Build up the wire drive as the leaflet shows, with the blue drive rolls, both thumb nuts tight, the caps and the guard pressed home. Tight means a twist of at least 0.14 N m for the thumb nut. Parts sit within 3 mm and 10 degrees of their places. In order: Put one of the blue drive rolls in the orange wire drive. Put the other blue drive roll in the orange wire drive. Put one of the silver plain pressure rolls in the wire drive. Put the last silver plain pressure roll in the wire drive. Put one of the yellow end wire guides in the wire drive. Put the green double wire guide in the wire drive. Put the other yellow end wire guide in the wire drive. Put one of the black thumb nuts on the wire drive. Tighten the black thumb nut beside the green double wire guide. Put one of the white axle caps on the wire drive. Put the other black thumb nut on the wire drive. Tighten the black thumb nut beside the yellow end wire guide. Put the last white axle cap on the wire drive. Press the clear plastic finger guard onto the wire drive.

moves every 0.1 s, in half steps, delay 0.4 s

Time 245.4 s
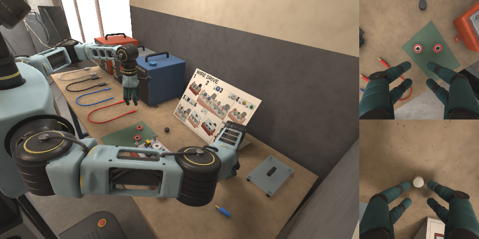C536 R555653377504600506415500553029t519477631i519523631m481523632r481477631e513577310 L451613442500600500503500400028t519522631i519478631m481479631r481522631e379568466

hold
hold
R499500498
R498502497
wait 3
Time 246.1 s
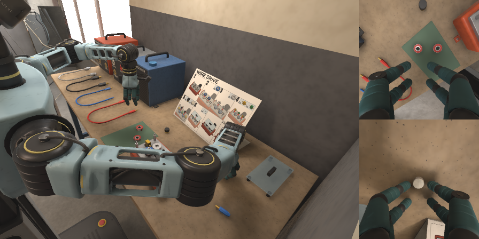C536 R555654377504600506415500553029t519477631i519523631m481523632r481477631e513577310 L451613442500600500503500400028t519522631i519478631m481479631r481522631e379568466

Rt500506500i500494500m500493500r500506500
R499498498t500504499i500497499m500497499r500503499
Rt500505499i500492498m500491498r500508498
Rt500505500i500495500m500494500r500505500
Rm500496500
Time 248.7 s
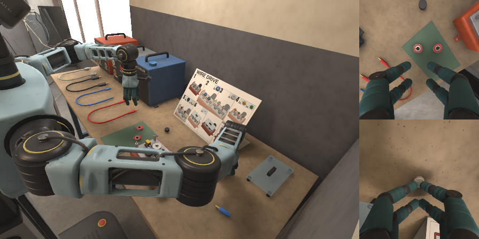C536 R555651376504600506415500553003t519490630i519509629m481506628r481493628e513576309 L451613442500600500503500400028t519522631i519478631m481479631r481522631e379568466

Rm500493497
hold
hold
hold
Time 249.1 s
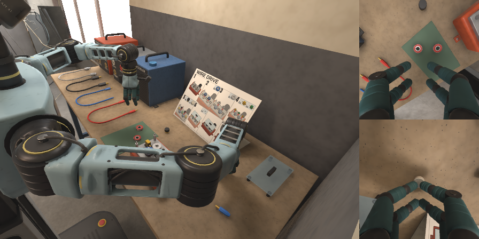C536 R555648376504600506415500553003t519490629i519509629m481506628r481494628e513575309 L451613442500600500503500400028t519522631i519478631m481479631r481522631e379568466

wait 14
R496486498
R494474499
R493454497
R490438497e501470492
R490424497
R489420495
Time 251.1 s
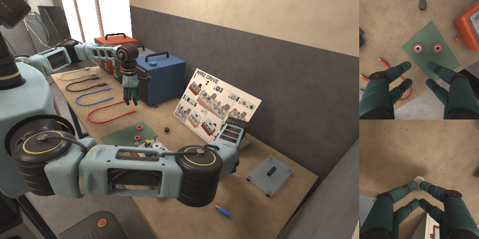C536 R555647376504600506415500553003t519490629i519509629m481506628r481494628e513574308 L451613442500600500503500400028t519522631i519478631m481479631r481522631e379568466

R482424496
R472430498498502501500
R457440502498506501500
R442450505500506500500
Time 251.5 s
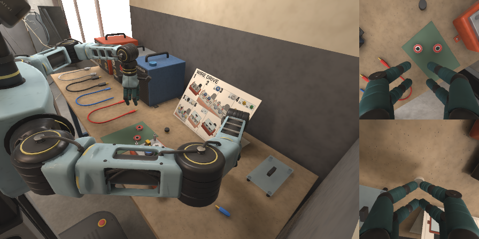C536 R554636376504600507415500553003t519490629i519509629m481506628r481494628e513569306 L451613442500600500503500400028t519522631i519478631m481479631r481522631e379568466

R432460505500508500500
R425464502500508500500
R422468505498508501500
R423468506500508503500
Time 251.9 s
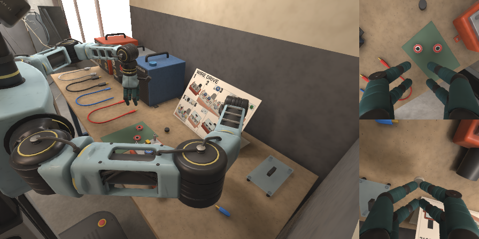C536 R548626376505600506416500555003t519490629i519509629m481506628r481494628e513565302 L451613442500600500503500400028t519522631i519478631m481479631r481522631e379568466

R421472507500508503500
R421476507498508501500
R417484505497508500500
R415492505496508501500
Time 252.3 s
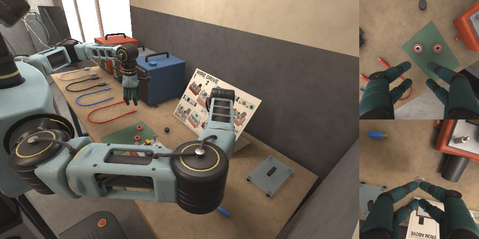C536 R536621377505600506419501559003t519490629i519509629m481506628r481494628e512563299 L451613442500600500503500400028t519522631i519478631m481479631r481522631e379568466

R414498503496508501500e500488510
R414500503496506501500
R415502502494506499500
R416506504493506500500
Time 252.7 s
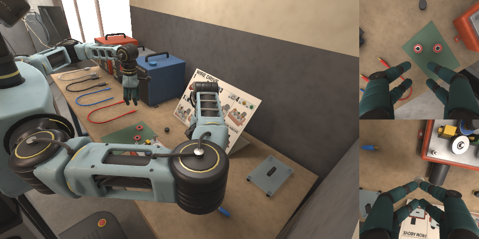C536 R524618378506600505422502562003t519490629i519509629m481506628r481494628e512562298 L451613442500600500503500400028t519522631i519478631m481479631r481522631e379568466

R419512507
R425518509496506501500
R441528508
R459534505
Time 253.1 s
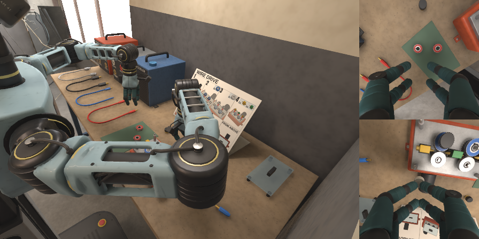C536 R510618379506600502424504565003t519490629i519509629m481506628r481494628e512560301 L451613442500600500503500400028t519522631i519478631m481479631r481522631e379568466

R476532500
R488526497498500501500
hold
hold
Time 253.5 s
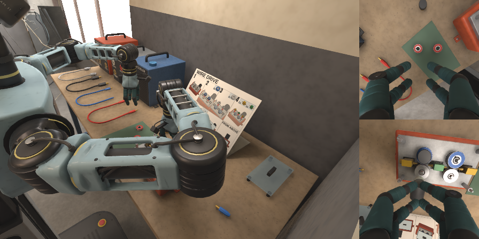C536 R500622380507600499426505567003t519490629i519509629m481506628r481494628e512561305 L451613442500600500503500400028t519522631i519478631m481479631r481522631e379568466

hold
R497500500
hold
hold
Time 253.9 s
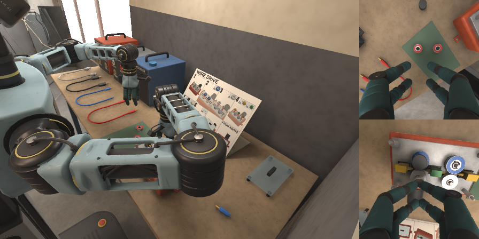C536 R499625380506600499426505567003t519490629i519509629m481506628r481494628e513562306 L451613442500600500503500400028t519522631i519478631m481479631r481522631e379568466

R500500497
R502502496
R504504495
R505504496
R503506498
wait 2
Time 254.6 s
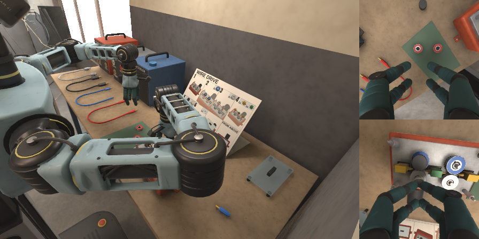C536 R499626380506600499426505567003t519490629i519509629m481506628r481494628e513562306 L451613442500600500503500400028t519522631i519478631m481479631r481522631e379568466

hold
hold
R499500498
R499502498
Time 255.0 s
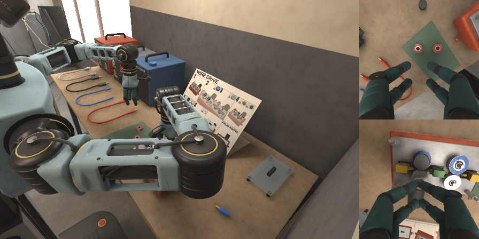C536 R500627380506600499426505567003t519490629i519509629m481506628r481494628e513563305 L451613442500600500503500400028t519522631i519478631m481479631r481522631e379568466

R499504498
R499506498
R499506498
R499506498
R500506500
R500506500
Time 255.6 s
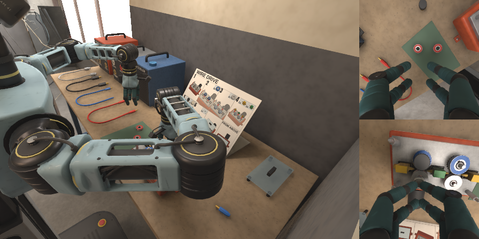C536 R500627380506600499426505567003t519490629i519509629m481506628r481494628e513563305 L451613442500600500503500400028t519522631i519478631m481479631r481522631e379568466

hold
hold
hold
R500502500
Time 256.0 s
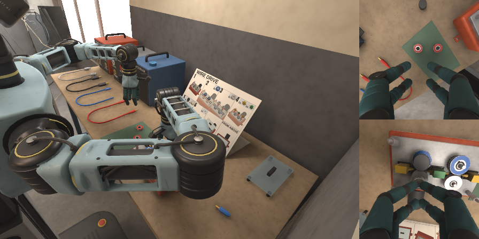C536 R500628380506600498426505567003t519490629i519509629m481506628r481494628e513563306 L451613442500600500503500400028t519522631i519478631m481479631r481522631e379568466

R500504500
R500506500
hold
R500506500
hold
R502506499
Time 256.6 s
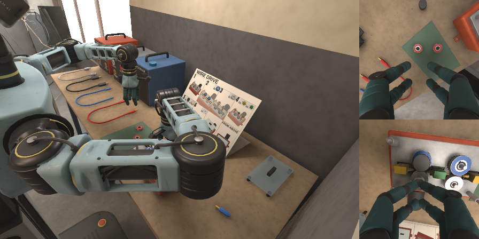C536 R500629380506600498426505567003t519490629i519509629m481506628r481494628e513564306 L451613442500600500503500400028t519522631i519478631m481479631r481522631e379568466

R500508497
hold
hold
hold
hold
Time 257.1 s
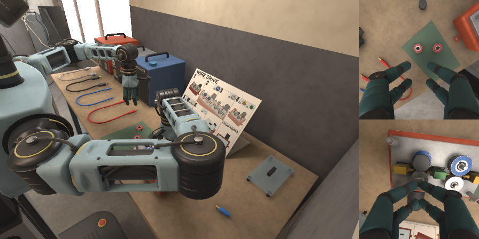C536 R500629380506600498426505567002t519490629i519509629m481506628r481494628e513564306 L451613442500600500503500400028t519522631i519478631m481479631r481522631e379568466

R499508498
R499510498
hold
R500512497
R500514497
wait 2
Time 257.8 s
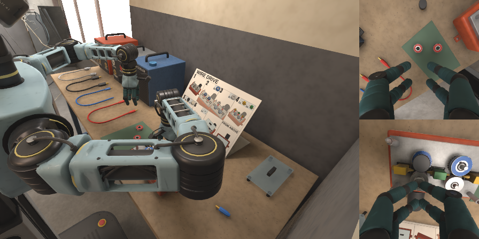C536 R499629380506600498426506567003t519490629i519509629m481506628r481494628e513564306 L451613442500600500503500400028t519522631i519478631m481479631r481522631e379568466

hold
R502510499
R500508500
R500504500
R500500500
R500498500
R500496500
hold
R498496501
hold
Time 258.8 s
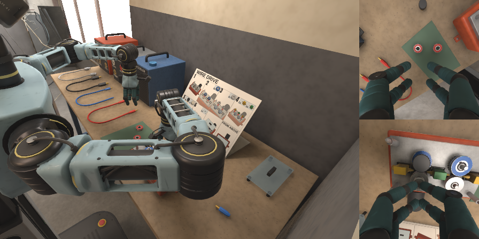C536 R500629380506600498426505567003t519490629i519509629m481506628r481494628e513564306 L451613442500600500502500400028t519522631i519478631m481479631r481522631e379568466

hold
R500496500
R500494500
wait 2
Rt500503499
R499498498t500504499i500493497m500492497r500508497
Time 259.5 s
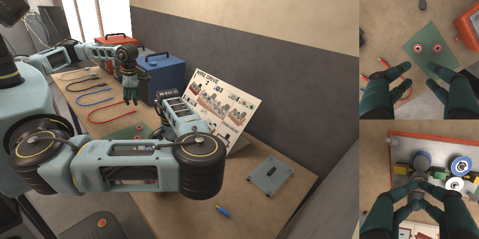C536 R500629380506600498426506567002t519491629i519509629m481506628r481494628e513564306 L451613442500600500503500400028t519522631i519478631m481479631r481522631e379568466

Rt500494503i500506503m500505503r500495503
Rt500498502i500500501m500500501r500500501
Rt500496502i500505503m500505502r500496502
hold
Rt500486501i500515501m500516501r500485501 L500500497500496500500t500506500i500494500m500493500r500506500
Rt500482501i500523501m500519501r500481501 L503502498500492500500
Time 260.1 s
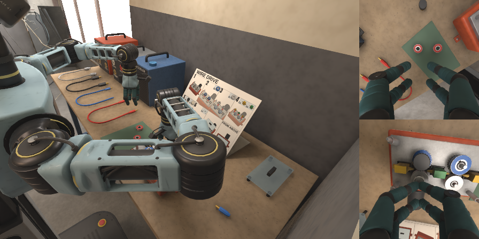C536 R500628380506600499426505567000t519491630i519508629m481507630r481492630e513564306 L451613442500600500503500400028t519522631i519478631m481479631r481522631e379568466

R499498498t500485500m500516500 L510506497498482501500
R499494498i500510500 L519510496498470501500
R499488498i500502500 L527514493497460502500
R499480498e499486498 L531514492497454502500
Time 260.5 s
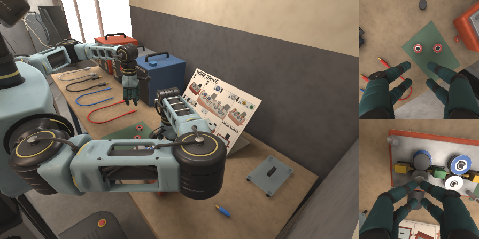C536 R500628380506600499426505567016t519483631i519515631m481516631r481485631e513564305 L451613442500600500504500400033t519525631i519475631m481476631r481524631e379568466

R502468499 L534514493497452502500
R503452498 L534512493498452501500
R516446491 L533512494498452501500
R529450482501502502500 L534514493497452500500
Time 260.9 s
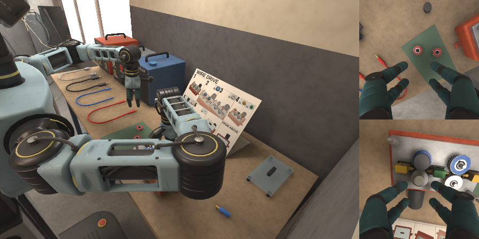C536 R500627380506600499426505567041t519472631i519529631m481528631r481472631e513563305 L454614442499600499517499401039t519528631i519472631m481472631r481528631e382569465

R545462470 L534514493496452501500
R556474465500504503500 L537514493496452501500
R563484464500504503500 L537516493497452502500
R565490463500504503500 L534518495498452501500
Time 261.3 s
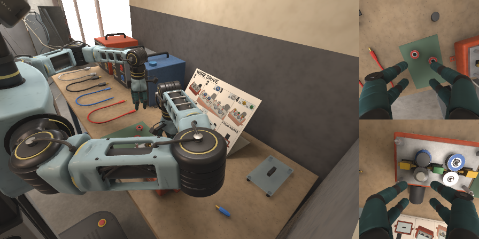C536 R501620379506600499426505567040t519472631i519528631m481528631r481472631e512560303 L460617440498600497546498411039t519528631i519472631m481472631r481528631e389570463

R563492464500504503500 L532518497498452501500
R560494464 L531518495498452501500
R560494464500504500500 L533516494496452501500
R560496467500504500500 L531516492496452501500
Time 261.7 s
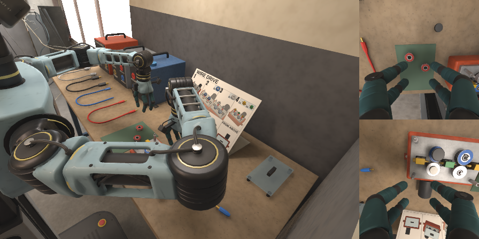C536 R509616375504600499427504568040t519472631i519528631m481528631r481472631e511560298 L466619439498600494565497424039t519528631i519472631m481472631r481528631e393571462

R560496467500504503500 L531514492496452501500
R560494467500504503500 L530514493498452501500
R559492465 L531514495498452501500
R560490464500504500500 L529514496498450501500
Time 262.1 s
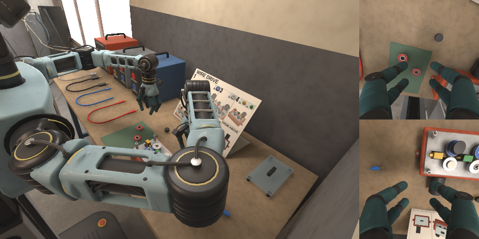C536 R521615368503600499428503570040t519472631i519528631m481528631r481472631e510562291 L472623439499600492585497448039t519528631i519472631m481472631r481528631e399573459

R560490464500504500500 L529516496497452502500
R561492465500504503500 L532516497497452502500
R558494468500504503500 L534516495496452501500
R549496472 L533516494497452500500
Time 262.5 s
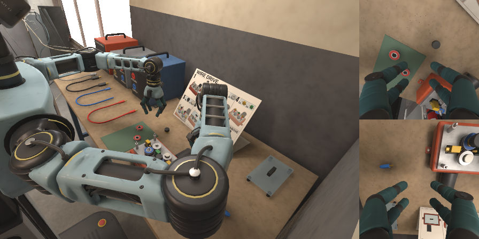C536 R531614363501600499430501571040t519472631i519528631m481528631r481472631e509562288 L478625437500599490596497472039t519528631i519472631m481472631r481528631e403574457

R538496477e498494501 L531516492498452501500
R524498482500502500500 L529516492498452501500
R516496488 L530524493498452501500
L533536494497452500500
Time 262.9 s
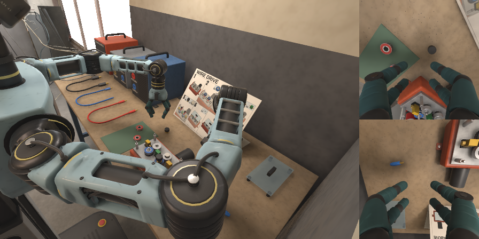C536 R540613358499600499431500572040t519472631i519528631m481528631r481472631e509563287 L482628437501599488600498496039t519528631i519472631m481472631r481528631e406575455

L532548497497458500500
L528550497499466498500
L520546500500476500500
L513534501502482499500
